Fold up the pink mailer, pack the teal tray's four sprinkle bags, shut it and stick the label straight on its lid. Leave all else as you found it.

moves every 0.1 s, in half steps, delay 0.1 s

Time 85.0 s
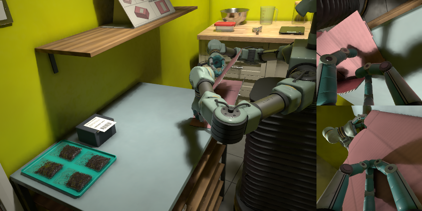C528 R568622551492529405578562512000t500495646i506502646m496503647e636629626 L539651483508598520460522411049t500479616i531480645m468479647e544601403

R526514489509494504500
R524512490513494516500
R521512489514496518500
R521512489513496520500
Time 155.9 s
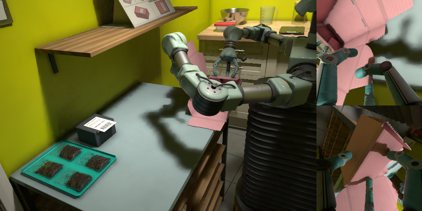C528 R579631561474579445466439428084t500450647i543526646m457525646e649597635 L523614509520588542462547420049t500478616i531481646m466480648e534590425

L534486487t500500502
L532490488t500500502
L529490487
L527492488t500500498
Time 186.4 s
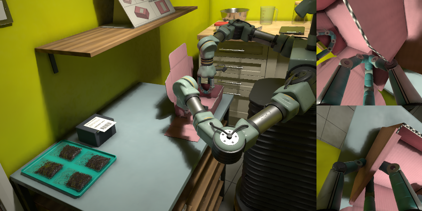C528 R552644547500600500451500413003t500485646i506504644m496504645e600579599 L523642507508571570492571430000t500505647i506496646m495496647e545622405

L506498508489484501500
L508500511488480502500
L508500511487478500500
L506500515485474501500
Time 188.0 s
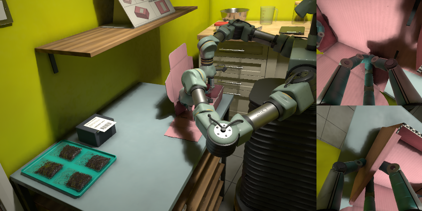C528 R552644547500600500451500413003t500485646i506504644m496504645e600579599 L524642509497578562503562422000t500505647i506496646m495496647e542619409

L505498475509530500500
L504498473509528500500
L503498471508528498500
L499498464508532498500
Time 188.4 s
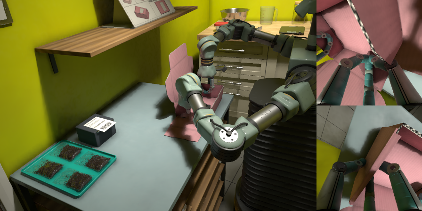C528 R552644547500600500451500413003t500485646i506504644m496504645e600579599 L524642504509575566489566426000t500505647i506496646m495496647e545620404

L494498458508536498500
L488498456508534498500
L487496457508530498500
L482496462504526498500
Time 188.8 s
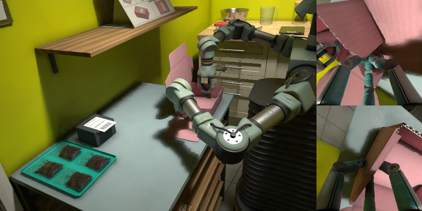C528 R552644547500600500451500413003t500485646i506504644m496504645e600579599 L523642497522572566477570432000t500505647i506496646m495496647e546619402

L482496462502520499500
L488496456500512500500
L499496446
L508498442
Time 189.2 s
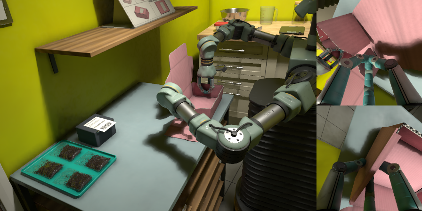C528 R552644547500600500451500413003t500485646i506504644m496504645e600579599 L520642488530570564470571436000t500505647i506496646m495496647e548617399

L515498447498500501500
L514498466
hold
hold
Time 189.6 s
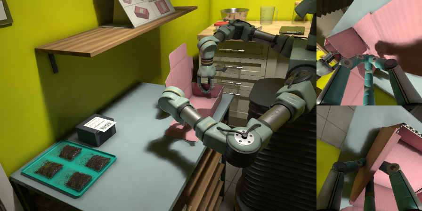C528 R552644547500600500451500413003t500485646i506504644m496504645e600579599 L522642481530571564470571436000t500505647i506496646m495496647e552615394

hold
L538500507
L569502515500502500500
L569504536500506500500
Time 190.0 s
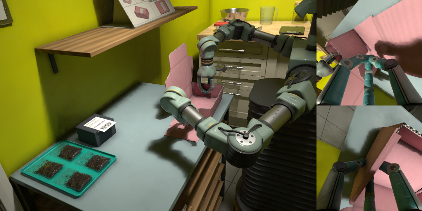C528 R552644547500600500451500413003t500485646i506504644m496504645e600579599 L527642482530571564470570436000t500505647i506496646m495496647e554615391

L541502555500512500500
L521500566500522500500
L520496564500532500500
L524496555498540501500
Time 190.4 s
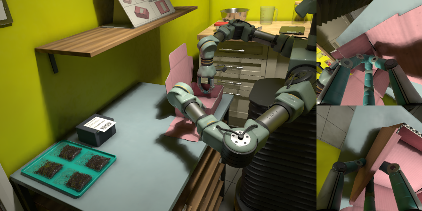C528 R552644547500600500451500413003t500485646i506504644m496504645e600579599 L533643490536571561464570439000t500505647i506496646m495496647e550617396

L531496547496542502500
L533496537494540506500
L536496531494536506500
L534496522496530505500
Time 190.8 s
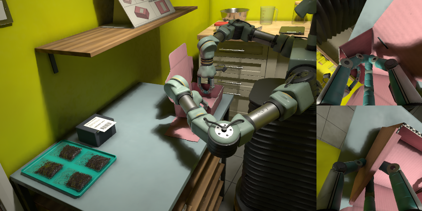C528 R552644547500600500451500413003t500485646i506504644m496504645e600579599 L539643498548573548448568448000t500505647i506496646m495496647e542618408

L532496517496524502500
L521496509498516501500
hold
L504498500
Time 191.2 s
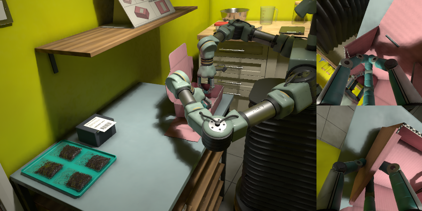C528 R552644547500600500451500413003t500485646i506504644m496504645e600579599 L543643500554575540440567455000t500505647i506496646m495496647e539617415

hold
hold
hold
L490496494500488500500
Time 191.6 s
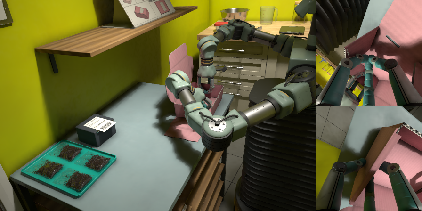C528 R552644547500600500451500413003t500485646i506504644m496504645e600579599 L543643500554574540440567455000t500505647i506496646m495496647e539617415

L477496487500476500500
L465496478504466498500
L464496471507462496500
L468496465507462496500
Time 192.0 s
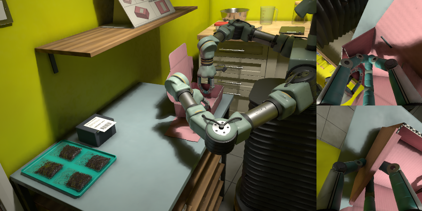C528 R552644547500600500451500413003t500485646i506504644m496504645e600579599 L539642498548574548448568448000t500505647i506496646m495496647e541617411

L474496464505462497500
L479496461504466498500
L483498459502468499500
L488498456500474500500
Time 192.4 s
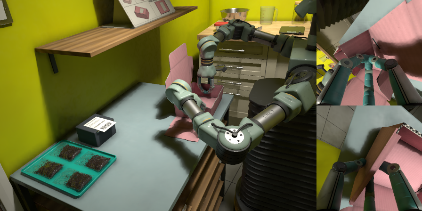C528 R552644547500600500451500413003t500485646i506504644m496504645e600579599 L533642491537571560462570440000t500505647i506496646m495496647e547618400

L490498455500480500500
L476494447505488497500
L461492439511496494500
L453492432514500493500
